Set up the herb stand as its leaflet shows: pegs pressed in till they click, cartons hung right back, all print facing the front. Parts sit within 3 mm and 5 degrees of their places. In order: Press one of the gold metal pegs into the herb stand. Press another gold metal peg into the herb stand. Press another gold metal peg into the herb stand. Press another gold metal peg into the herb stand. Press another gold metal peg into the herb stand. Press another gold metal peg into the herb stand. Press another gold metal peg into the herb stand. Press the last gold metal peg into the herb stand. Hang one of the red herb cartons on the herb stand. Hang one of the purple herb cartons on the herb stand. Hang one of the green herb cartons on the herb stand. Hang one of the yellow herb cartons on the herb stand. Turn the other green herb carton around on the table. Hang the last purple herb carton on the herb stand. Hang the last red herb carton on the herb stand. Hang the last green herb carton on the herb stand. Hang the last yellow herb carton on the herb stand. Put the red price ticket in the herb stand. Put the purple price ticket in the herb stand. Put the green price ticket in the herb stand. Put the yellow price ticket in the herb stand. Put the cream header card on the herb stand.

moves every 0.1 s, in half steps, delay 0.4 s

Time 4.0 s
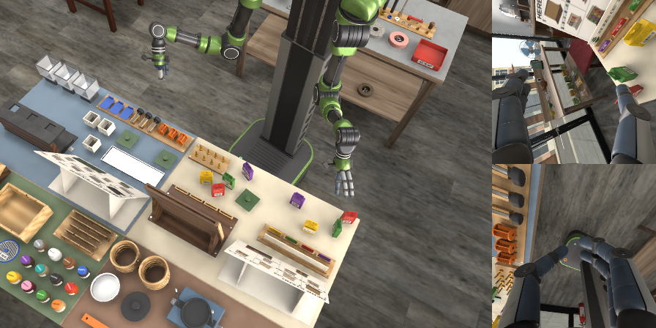C560 R434904599508600501508499600016t500483645i512516646m488516647e513868616 L628878434506550413497587549126t500575645i512426647m488426647e621870552

R537482580497544495500
R529488559499534496500
R518492537
R508496517
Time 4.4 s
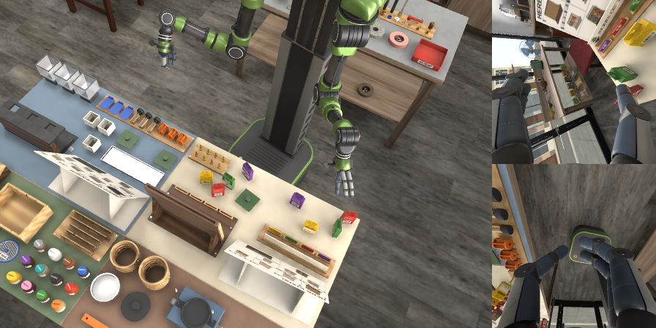C560 R440900614511599495536500593016t500483645i512516646m488516647e521869619 L628878434506550413497587549126t500575645i512426647m488426647e621870552

hold
hold
hold
hold
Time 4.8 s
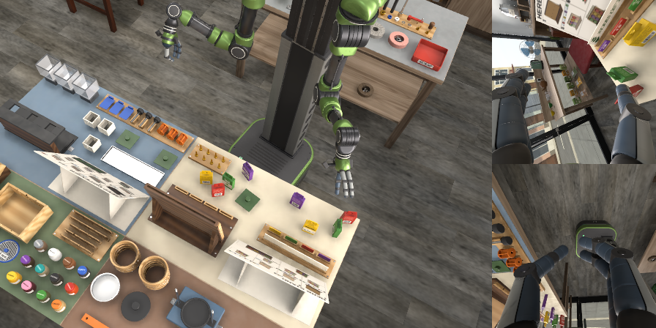C560 R444898623511599492552501586016t500483645i512516646m488516647e525870619 L628878434506550413497587549126t500575645i512426647m488426647e621870552

hold
R503498503 L503498503
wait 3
B500500501
B501503508
B502507520
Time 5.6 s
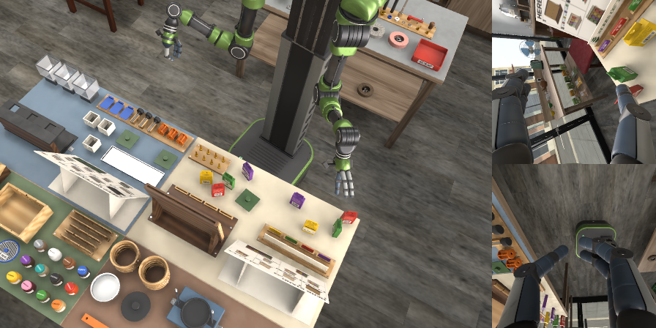C560 R444898623512599493552500586016t500483645i512516646m488516647e525870619 L628878434506550413497587550126t500575645i512426647m488426647e621870552

B503513534
R506496497500500500500 B504518547
B505522558
L508502497 B506525568
B506528574
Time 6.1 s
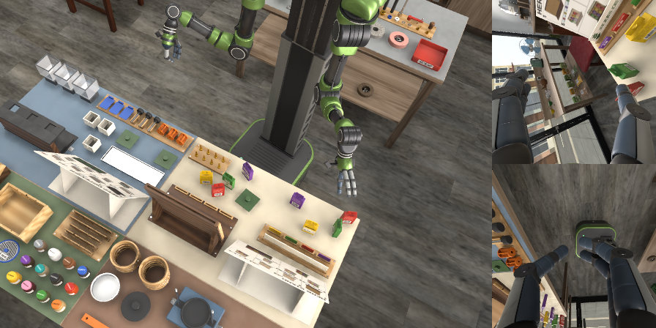C560 R444898619512599493550500587016t500483645i512516646m488516647e525870616 L633878435508549413496587549126t500575645i512426647m488426647e623870552

B506529578
B506529580
B506529579
B505528575
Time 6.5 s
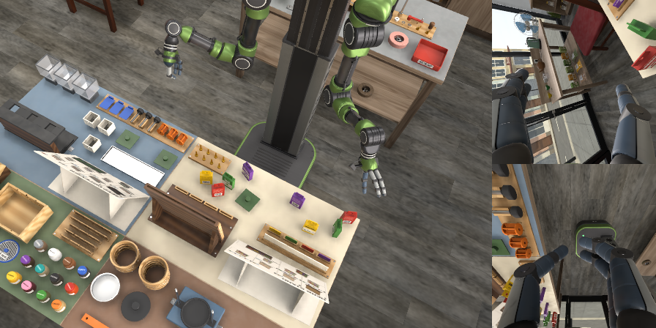C560 R449898590513599495536500593016t500483645i512516646m488516647e529870600 L664878437521550416488587548126t500575645i512426647m488426647e636870552

B505525568
B505522559
B504518548
B503513536
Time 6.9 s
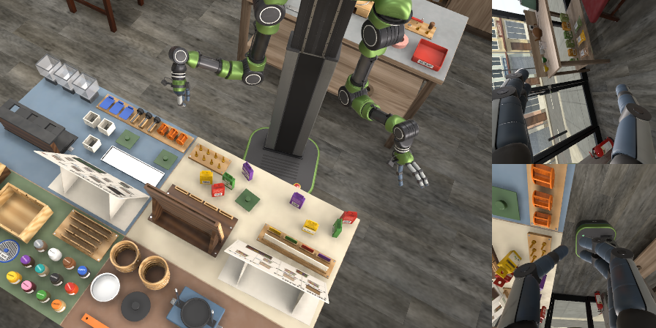C560 R463898550514599498514500599016t500483645i512516646m488516647e539870578 L708878449540550423478587544126t500575645i512426647m488426647e654870555

B502508522
hold
hold
hold
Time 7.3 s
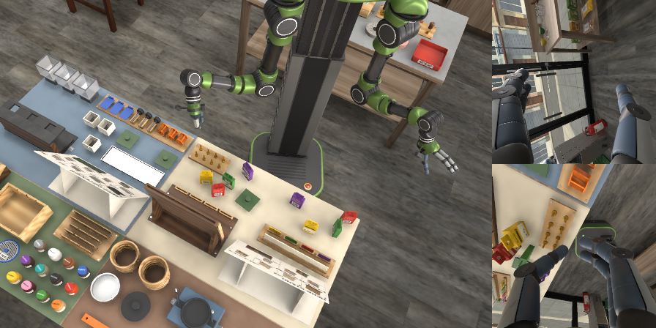C560 R481898523514599501497500600016t500483645i512516646m488516647e551870563 L739878465552550431470587540126t500575645i512426647m488426647e667870560

hold
hold
hold
hold
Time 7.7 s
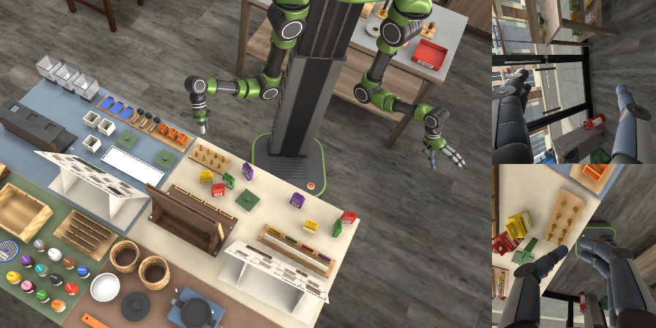C560 R485898517514599501493500600016t500483645i512516646m488516647e553870560 L745878470555550433469587539126t500575645i512426647m488426647e670870562

L501500503
hold
hold
R501502503
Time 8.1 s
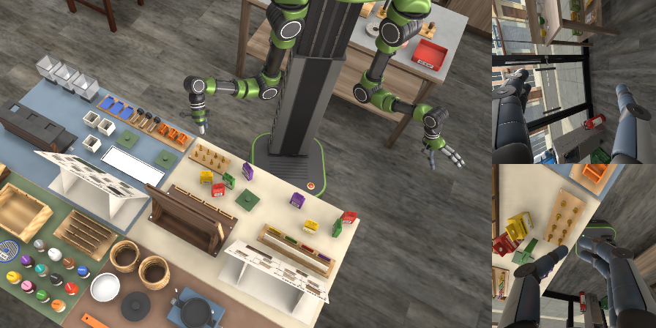C560 R485898517514599501493500600016t500483645i512516646m488516647e553870560 L745878469555550433469587539126t500575645i512426647m488426647e670870562

R501512503e500512500 L501512503e500512500
R501526503e500528500 L501526503e500528500
R501538503e498540499 L501540503e500540500
R499536502e498540499 L501536503e501540498
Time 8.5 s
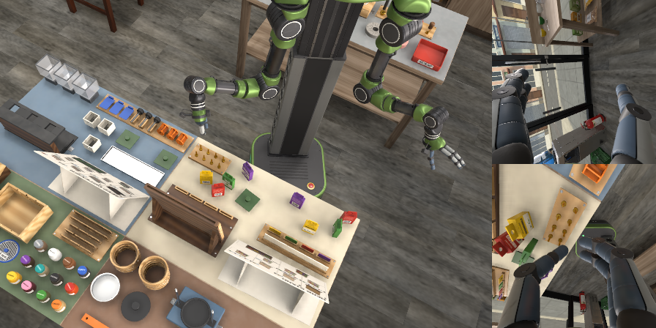C560 R485898517514599501493500600016t500483645i512516646m488516647e553870560 L745878469555550433469587539126t500575645i512426647m488426647e670870562

R499524502e498528499 L499524502e501528498
hold
hold
L501500503
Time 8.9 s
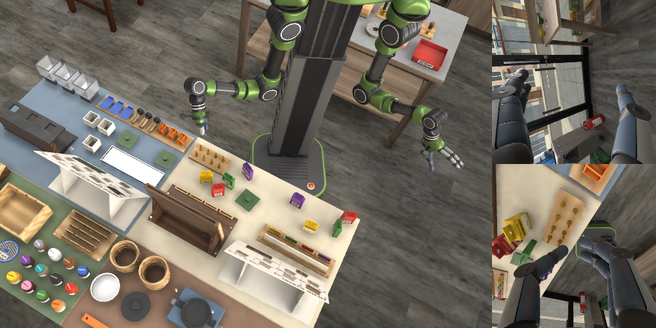C560 R485902517514599501493500600016t500483645i512516646m488516647e553873560 L745882470555550433469587539126t500575645i512426647m488426647e670873562

hold
hold
E492501
E468504
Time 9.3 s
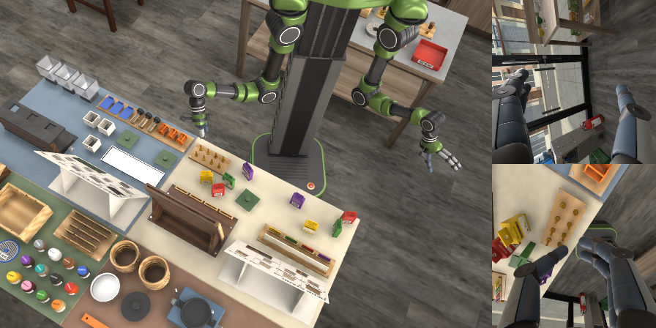C560 R485905517514599501493500600016t500483645i512516646m488516647e553877560 L745885469555550433469587539126t500575645i512426647m488426647e670877561

E435509
E402513
E382516
E381515
E400513
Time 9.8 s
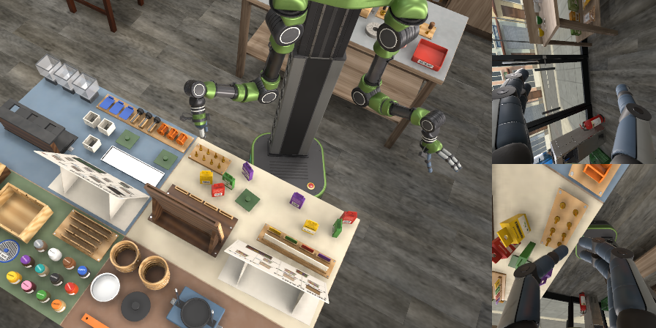C560 R485905517514599501493500600016t500483645i512516646m488516647e553876560 L745885469555550433469587539126t500575645i512426647m488426647e670877561

E434508
hold
hold
hold
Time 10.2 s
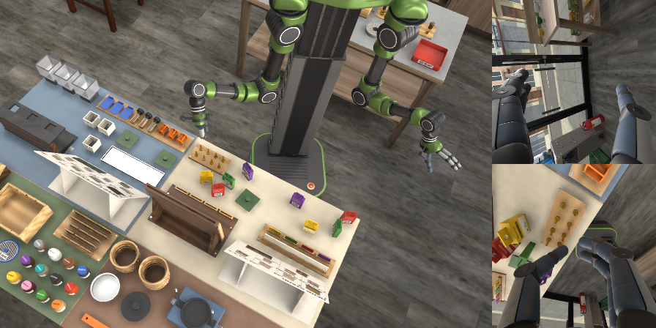C560 R485905517514599501493500600016t500483645i512516646m488516647e553876560 L745885470555550433469587539126t500575645i512426647m488426647e670877562

hold
hold
hold
R500532506500502500500
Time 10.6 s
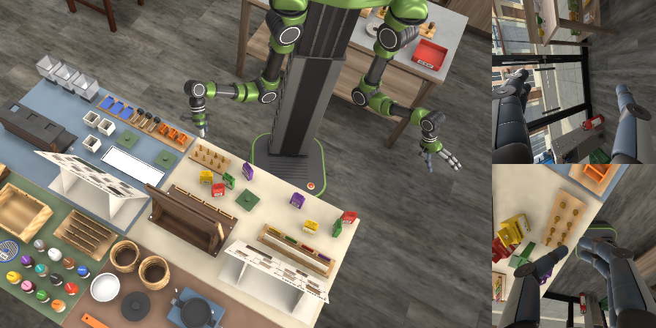C560 R485905517514599501493500600016t500483645i512516646m488516647e553876560 L745885470555550433469587539126t500575645i512426647m488426647e670877562

R498568509
R500602513500504500500
R500614513500504500500
R501604510
R502586506
R501558504
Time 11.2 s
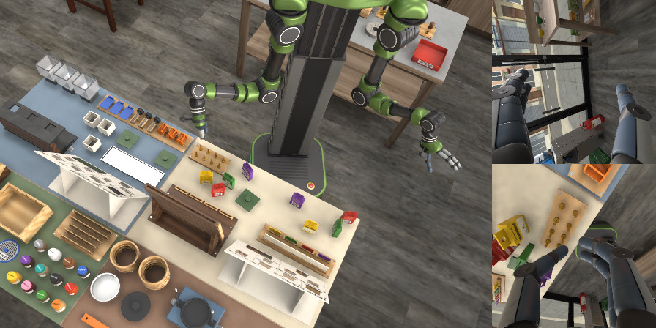C560 R485908517514599501493500600016t500483645i512516646m488516647e554877561 L745885469555550433469587539126t500575645i512426647m488426647e670877562

hold
R501512502
hold
hold
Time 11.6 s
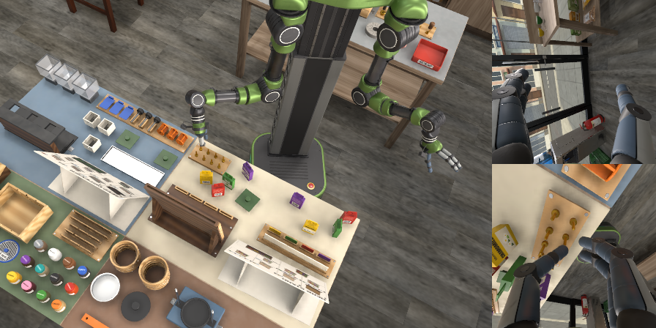C560 R484925519515599501495500600016t500483645i512516646m488516647e557877562 L745885470555550433469587539126t500575645i512426647m488426647e670877561

hold
R492506500500504500500
R485516500501506502500
R485536500
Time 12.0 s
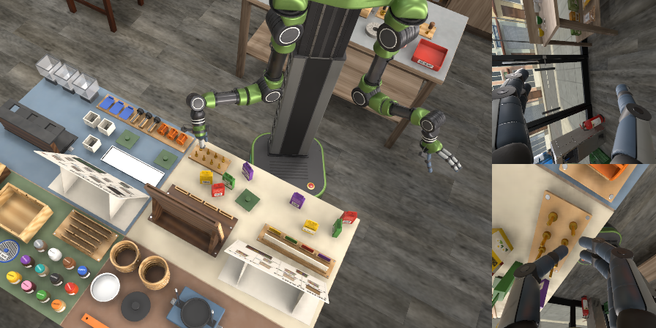C560 R484929519514599501495500600016t500483645i512516646m488516647e558877562 L745885470555550433469587539126t500575645i512426647m488426647e670877561

R490550501
R496552501
R498542501
R501526502
hold
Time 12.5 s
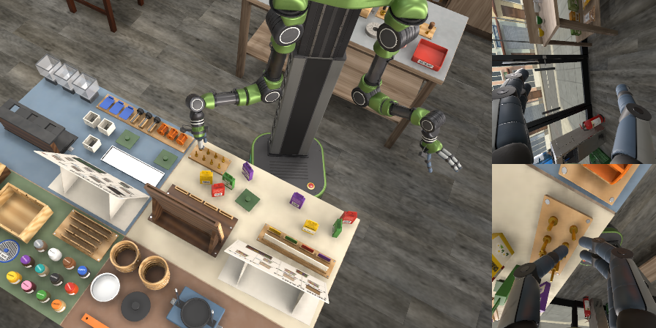C560 R483932519514599501497500600016t500483645i512516646m488516647e557877562 L745885470555550433469587539126t500575645i512426647m488426647e670877562

R501504502
Rt500503500i500496500m500496500
Rt500504500m500495500
Rt500504500i500495500m500495500
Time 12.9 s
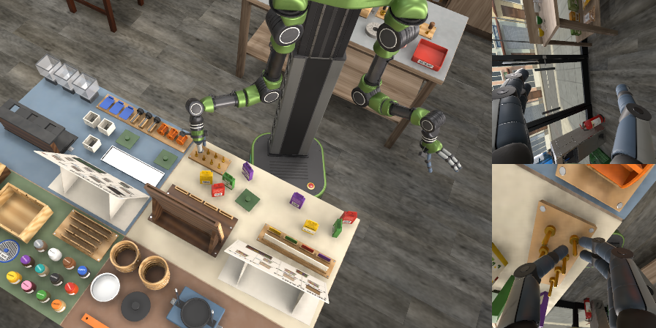C560 R482939518514599501498499600016t500483645i512516646m488516647e556877561 L745885470555550433469587539126t500575645i512426647m488426647e670877561

Rt500504500i500495500m500495500
Rt500504500i500495500m500495500
Rt500504500i500495500m500495500
Rt500504500i500500499m500495500
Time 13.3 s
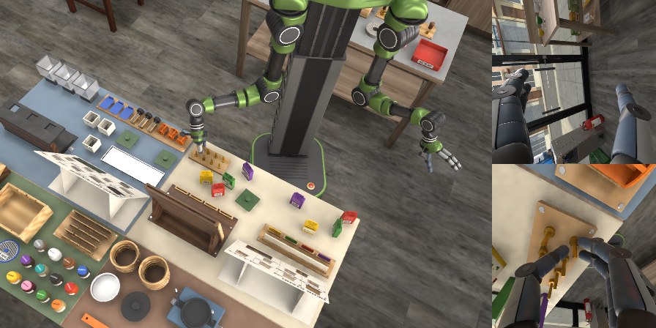C560 R482940518513599501498500600011t500485645i512513646m488513647e556877561 L745885470555550433469587539126t500575645i512426647m488426647e670877562

Rt500504501i500501500
Rt500502499i500496499m500498499
Rt500505497i500492498m500496498
R501496502
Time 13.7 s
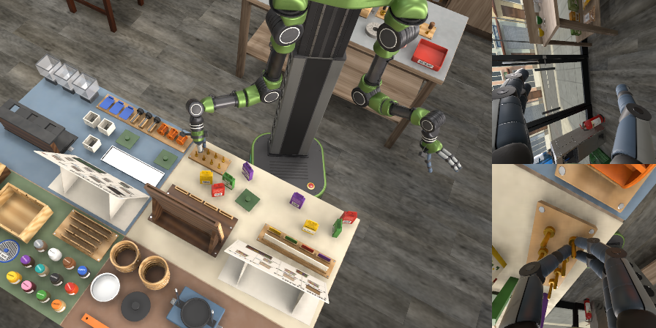C560 R482939519513599501498500600002t500490645i512509647m488507647e556877561 L745885470555550433469587539126t500575645i512426647m488426647e670877562

R501478502t500506497i500492497m500497498
R502454499498500501500i500491496m500497498
R502432493495496506500t500506497i500490496
R504418484493492510500m500497499
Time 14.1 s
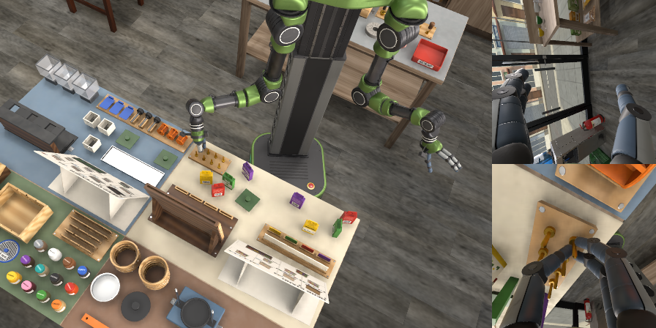C560 R482939518513599501498499600000t500492645i512510647m488504646e556877561 L745885470555550433469587539126t500575645i512426647m488426647e670877562

R501404466489486520500t500507497
R493396448485480527500m500497499
R480402425480476533500
R471420408480474537500t500509496i500489496m500496498
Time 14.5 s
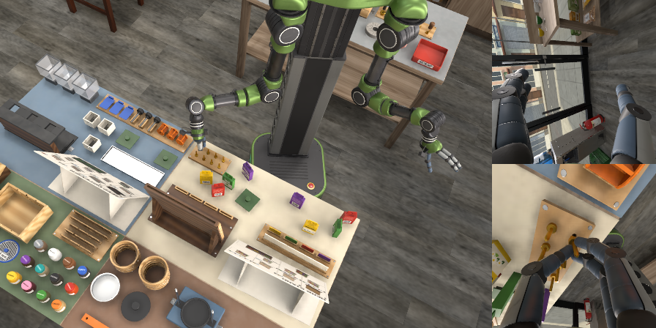C560 R482934518513599500498500600000t500492644i512509647m488502645e557877562 L745885470555550433469587539126t500575645i512426647m488426647e670877562

R463442394478476540500t500510495i500488495m500495497
R462460384478476540500m500494497
R467474378476474540500
R476484374476474538500m500495498
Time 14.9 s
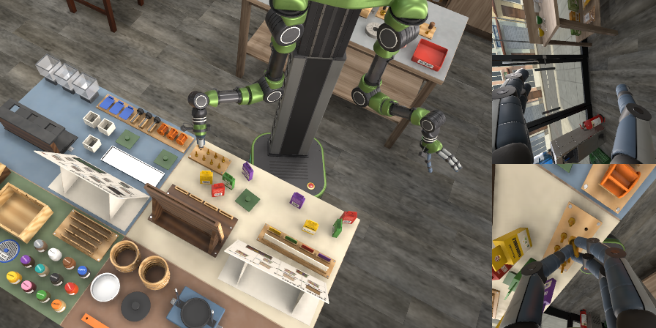C560 R481919511500600494488506599000t500492644i512509647m488502645e559877562 L745885470555550433469587539126t500575645i512426647m488426647e670877562

R488490374476474540500
R502494377476474540500
R518498382476474540500
R532500387476474540500
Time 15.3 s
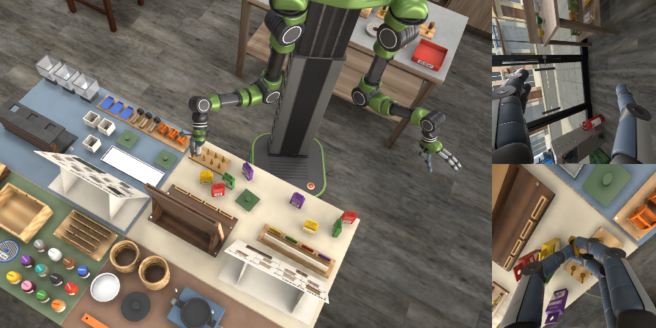C560 R475911493481596481472513595000t500493644i512509647m488500644e556877560 L745885469555550433469587539126t500575645i512426647m488426647e670877562

R548500392476474540500
R562500397476474540500
R575498401476474540500
R583498405476474540500
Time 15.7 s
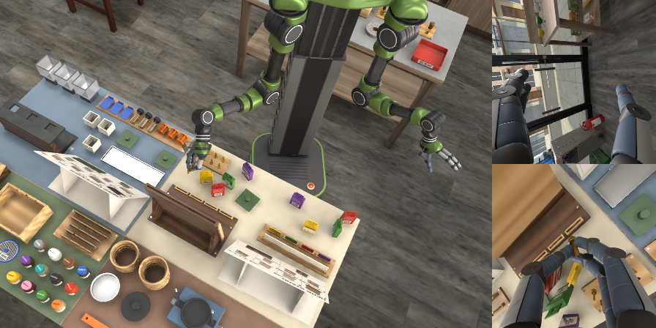C560 R474910472465587465456517588000t500493644i512509647m488500644e554876558 L745885469555550433469587539126t500575645i512426647m488426647e670877562

R587498406474476541500
R590500409474476541500
R590504409477478542500
R586506410477480544500
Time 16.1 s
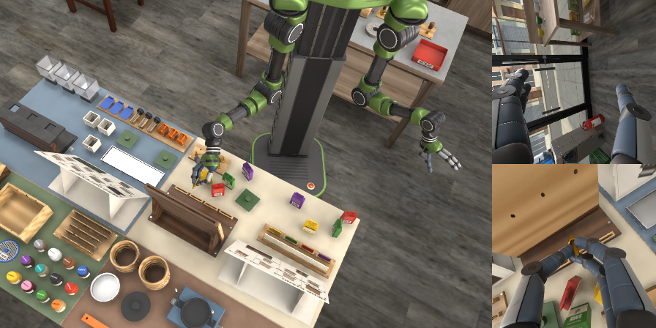C560 R483909455454573450440516579000t500493644i512509647m488500644e557877559 L745885470555550433469587539126t500575645i512426647m488426647e670877562

R574510410479480543500
R556514413479482543500
R527514419483486534500
R503514430488490524500
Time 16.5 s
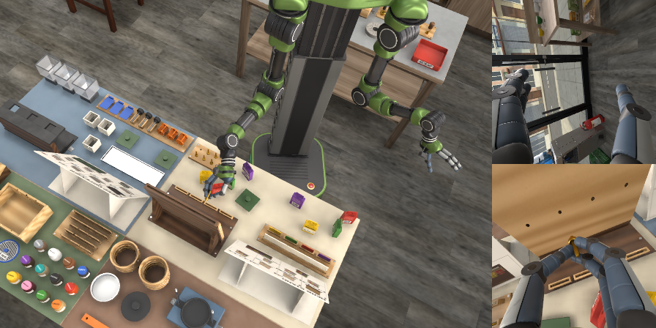C560 R496909439447554435428511568000t500493644i512509647m488500644e559877561 L745885470555550433469587539126t500575645i512426647m488426647e670877562

R490508451
hold
R495500491499498502500
hold
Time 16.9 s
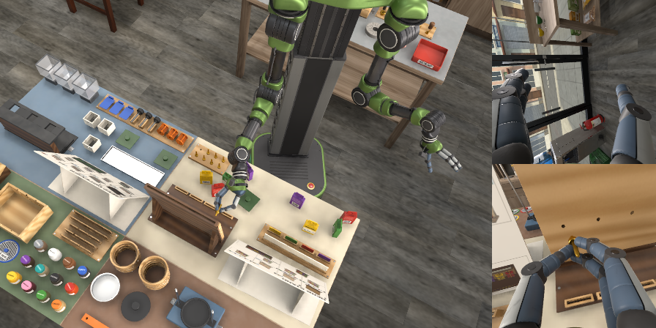C560 R507910425444533424420501560000t500493644i512509647m488500644e557877556 L745885470555550433469587539126t500575645i512426647m488426647e670877562

R500498500
hold
hold
hold
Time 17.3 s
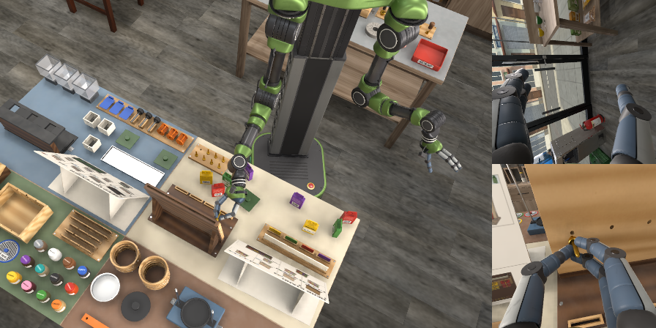C560 R505911418444528422419498558000t500493644i512509647m488500644e555876550 L745885469555550433469587539126t500575645i512426647m488426647e670877562

R497498497498506501500
R494498493499510502500
hold
R495500497
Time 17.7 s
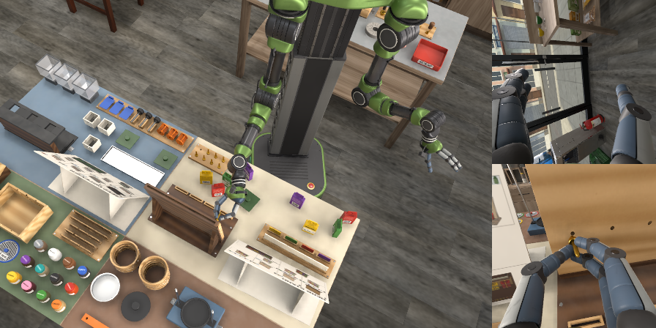C560 R505911418444528422418498558000t500493644i512509647m488500644e555876550 L745885470555550433469587539126t500575645i512426647m488426647e670877562

R494500495
R493500490
R490502486
R489502484
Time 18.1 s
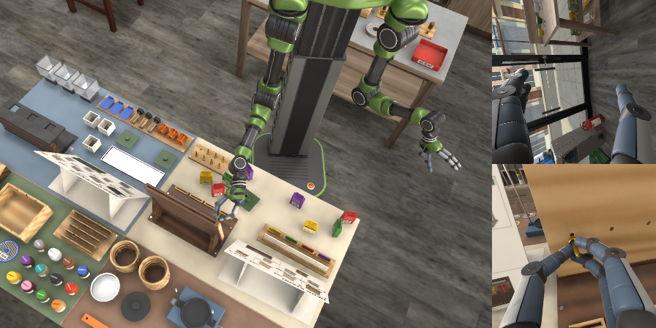C560 R505911417441527424421497561000t500493644i512509647m488500644e555876549 L745885470555550433469587539126t500575645i512426647m488426647e670877562

hold
hold
hold
hold
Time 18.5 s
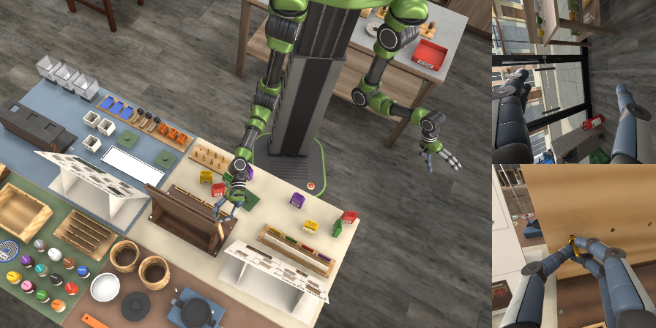C560 R504912416440527424421497561000t500493644i512509647m488500644e554875547 L745885470555550433469587539126t500575645i512426647m488426647e670877562

hold
R496500493
R492502488
R489502482
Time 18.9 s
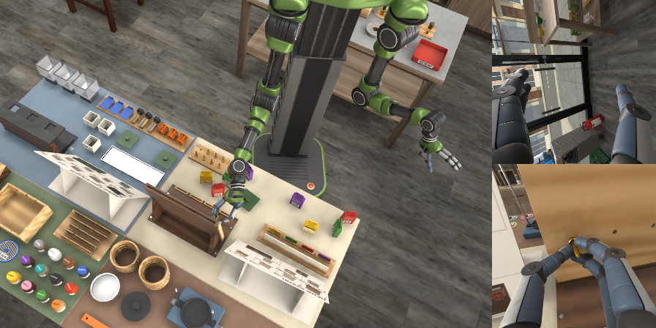C560 R503912414440527424421497561000t500493644i512509647m488500644e553875545 L745885470555550433469587539126t500575645i512426647m488426647e670877562

R488502479
R488502481
hold
hold
hold
